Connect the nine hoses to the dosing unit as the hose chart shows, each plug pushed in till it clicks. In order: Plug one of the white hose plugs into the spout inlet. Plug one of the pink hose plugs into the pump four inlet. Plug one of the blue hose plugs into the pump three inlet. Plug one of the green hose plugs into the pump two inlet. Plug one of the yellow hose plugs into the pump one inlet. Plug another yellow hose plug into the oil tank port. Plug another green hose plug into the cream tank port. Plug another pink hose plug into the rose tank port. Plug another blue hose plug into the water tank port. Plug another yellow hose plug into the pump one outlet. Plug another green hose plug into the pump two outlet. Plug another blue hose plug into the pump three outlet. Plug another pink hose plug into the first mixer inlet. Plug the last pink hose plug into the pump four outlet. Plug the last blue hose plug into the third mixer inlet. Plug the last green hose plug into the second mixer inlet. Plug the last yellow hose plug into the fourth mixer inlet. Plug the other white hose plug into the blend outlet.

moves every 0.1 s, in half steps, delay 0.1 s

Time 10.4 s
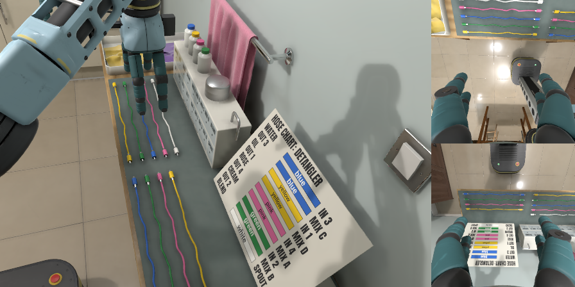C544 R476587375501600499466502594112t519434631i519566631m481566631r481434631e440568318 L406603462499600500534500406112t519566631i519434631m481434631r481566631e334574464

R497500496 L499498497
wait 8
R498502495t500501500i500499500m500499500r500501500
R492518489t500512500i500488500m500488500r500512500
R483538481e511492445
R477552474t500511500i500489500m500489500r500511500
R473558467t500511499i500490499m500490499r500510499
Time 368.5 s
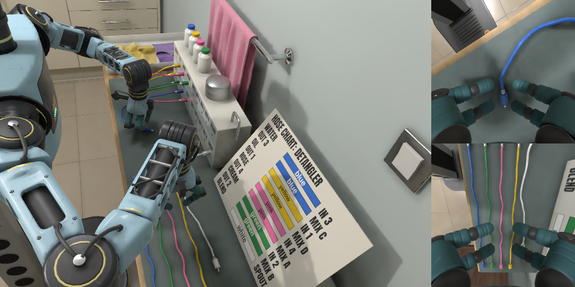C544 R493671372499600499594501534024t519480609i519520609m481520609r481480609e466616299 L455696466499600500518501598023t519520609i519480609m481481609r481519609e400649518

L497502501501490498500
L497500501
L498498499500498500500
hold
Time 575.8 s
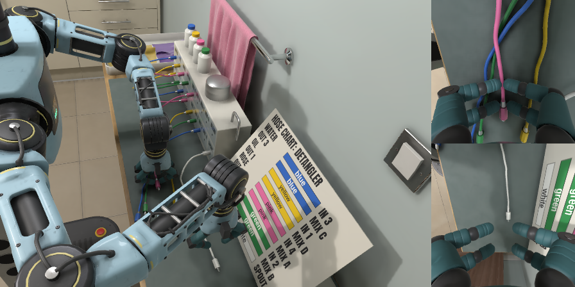C544 R516670348499600499594501534024t519480609i519520609m481520609r481480609e460615295 L476700411498600506597500526001t519507610i519490610m481488608r481513608e446631477

L499478506500498500500
L499480506500496500500
L500480509500492500500
L499478511500486500500
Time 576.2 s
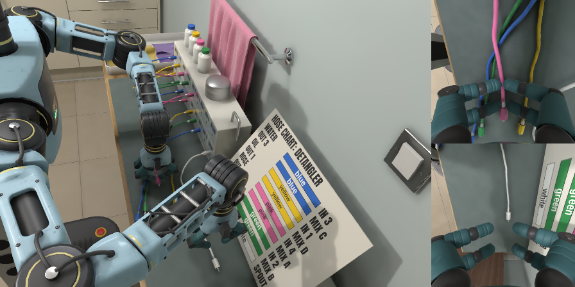C544 R516670348499600499594501534024t519480609i519520609m481520609r481480609e460615295 L476696412498600506596500528001t519507610i519490610m481488608r481513608e446630478

L499478511498480499500
L500476513498472499500
L501478516496468498500
L502480519496464498500
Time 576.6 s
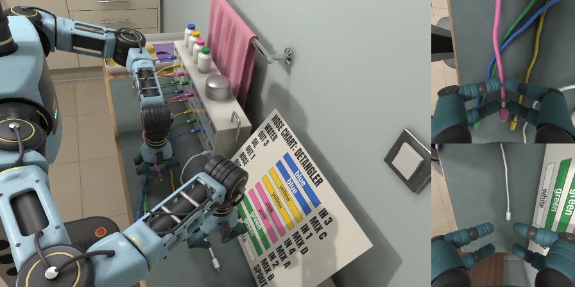C544 R516670348499600499594501534024t519480609i519520609m481520609r481480609e460615295 L476692414498600505592500540001t519507610i519490610m481488608r481513608e446629480

L504484520496460498500
L503490521498458499500
L502496523498458499500
L501498525498460499500
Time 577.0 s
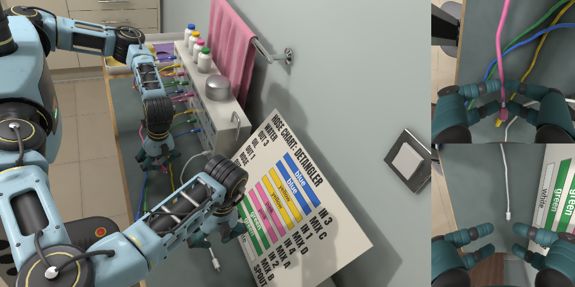C544 R516670348499600499594501534024t519480609i519520609m481520609r481480609e460615295 L477690417498600502580500560001t519507610i519490610m481488608r481513608e445629484

L500498527498458499500
L501498531500456500500
L500500533500454500500
L501502534501454498500e490498526
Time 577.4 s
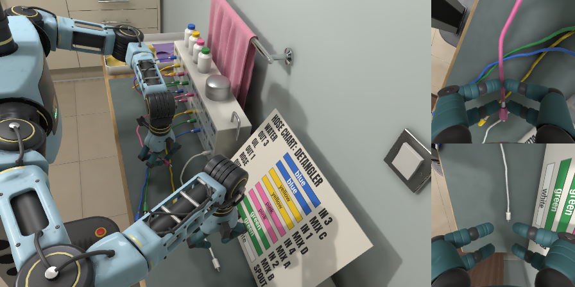C544 R516670348499600499594501534024t519480609i519520609m481520609r481480609e460615295 L477689422498600501562500578001t519507610i519490610m481488608r481513608e443630488

L504502533499454497500
L506500534501454498500
L507498532500454500500
L507498532500454500500
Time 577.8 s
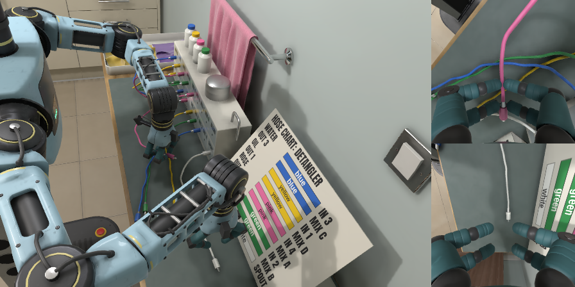C544 R516670348499600499594501534024t519480609i519520609m481520609r481480609e460615295 L478690428499600501538500592001t519507610i519490610m481488608r481513608e441630493

L508498530500456500500
L510500529501458498500
L511502528501458498500
L513504528499456497500
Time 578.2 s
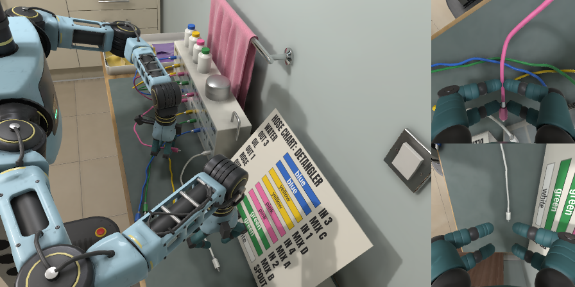C544 R516670348499600499594501534024t519480609i519520609m481520609r481480609e460615295 L480690433499600501513500599001t519507610i519490610m481488608r481513608e439630496

L514506527499456497500
L517508526500460500500
L517510524500464500500
L519508520500470500500
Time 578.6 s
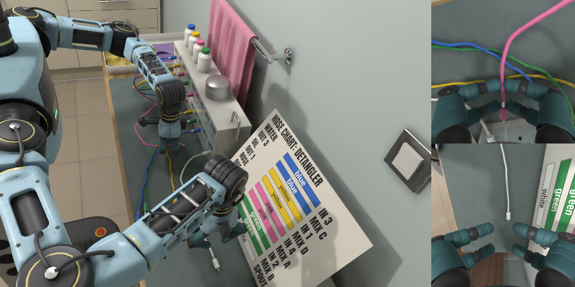C544 R516670348499600499594501534024t519480609i519520609m481520609r481480609e460615295 L483691437499600500488500599001t519507610i519490610m481488608r481513608e438632498

L520508518501474498500
L519504516501482498500
L520504514501488498500
L521500512
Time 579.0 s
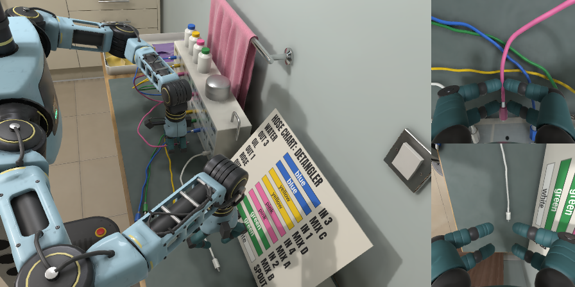C544 R516670348499600499594501534024t519480609i519520609m481520609r481480609e460615295 L487692440499600500474500596001t519507610i519490610m481488608r481513608e438632498

L522500510500496500500
L524500509
L524500509
L526500510499500497500
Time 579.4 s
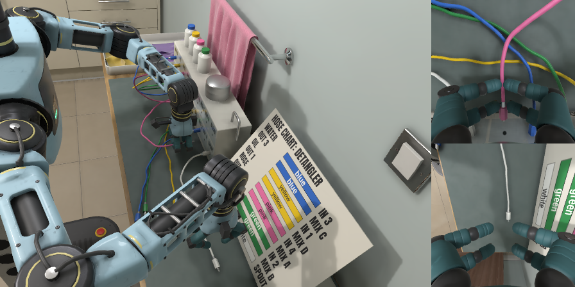C544 R516670348499600499594501534024t519480609i519520609m481520609r481480609e460615295 L491693442499600500471499596001t519507610i519490610m481488608r481513608e438632496

L526498510
L519498507
hold
hold
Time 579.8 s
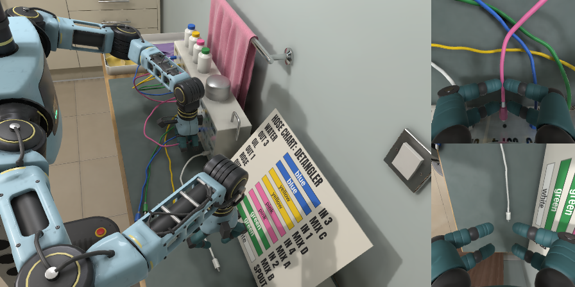C544 R516670348499600499594501534024t519480609i519520609m481520609r481480609e460615295 L495693443500600500471500596001t519507610i519490610m481488608r481513608e439632495

L497498501
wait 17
L499498502
L503500504
L506500505
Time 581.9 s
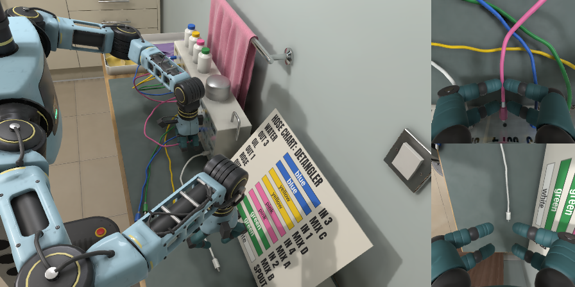C544 R516670348499600499594501534024t519480609i519520609m481520609r481480609e460615295 L495693443500600500471500596001t519507610i519490610m481488608r481513608e440632495

L510500507
L509500509
L507500508
L505500507
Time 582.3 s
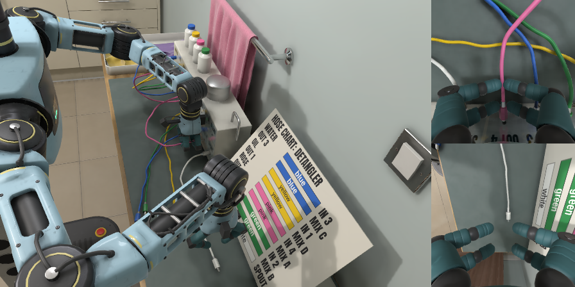C544 R516670348499600499594501534024t519480609i519520609m481520609r481480609e460615295 L497693444500600500471500596001t519507610i519490610m481488608r481513608e440632494

L505500504
L503500504
L504498502
hold
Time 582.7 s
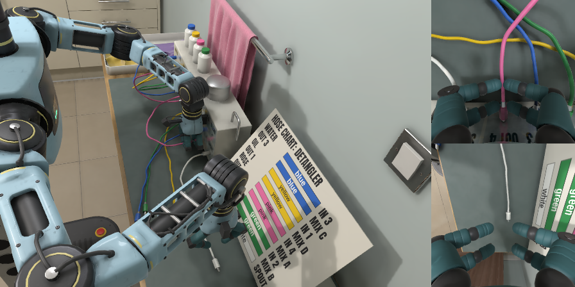C544 R516670348499600499594501534024t519480609i519520609m481520609r481480609e460615295 L498693445500600500471500596001t519507610i519490610m481488608r481513608e440632494

L501498503
L501500503
L503500504
hold
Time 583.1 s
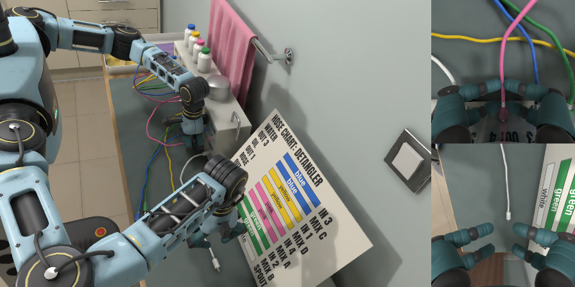C544 R516670348499600499594501534024t519480609i519520609m481520609r481480609e460615295 L499693445500600500471500596001t519507610i519490610m481488608r481513608e440632493

hold
L503498504
hold
L504498502
L497498501
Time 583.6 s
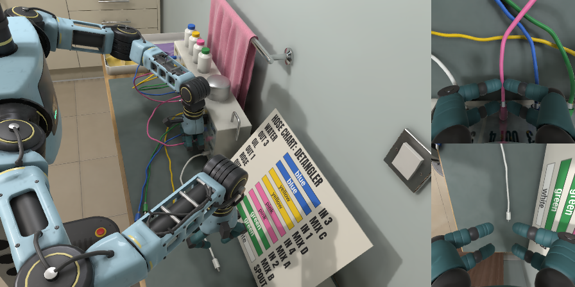C544 R516670348499600499594501534024t519480609i519520609m481520609r481480609e460615295 L499693445500600500471500596001t519507610i519490610m481488608r481513608e440632493

hold
hold
hold
hold
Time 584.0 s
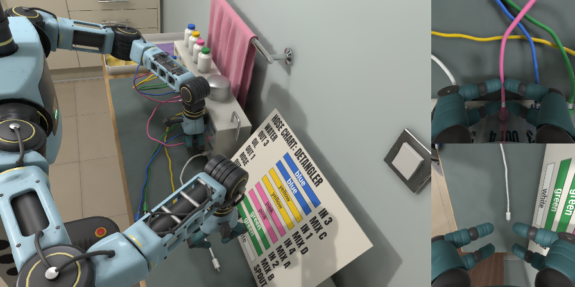C544 R516670348499600499594501534024t519480609i519520609m481520609r481480609e460615295 L499693445500600500471500596001t519507610i519490610m481488608r481513608e440632493

hold
Lt500492493i500512491m500510493r500490493
Lt500490492i500514489m500513491r500487491
L500498500i500515489
L502498501
L503498504
L505500504
L505500504
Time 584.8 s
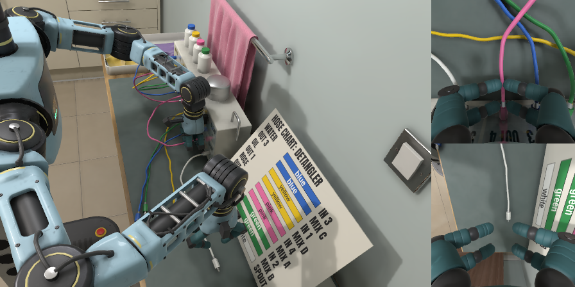C544 R516670348499600499594501534024t519480609i519520609m481520609r481480609e460615295 L499693445500600500471500596000t519507610i519491609m481489608r481512608e441632493

L507500503
hold
L509498504
L510498507
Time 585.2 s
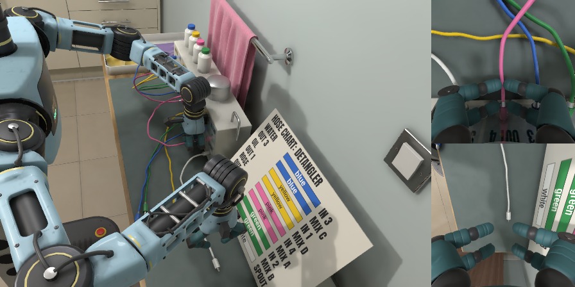C544 R516670348499600499594501534024t519480609i519520609m481520609r481480609e460615295 L500693445500600500471500596000t519507610i519491609m481489608r481512608e441632493

L512500508
L510500507
L510500507
hold
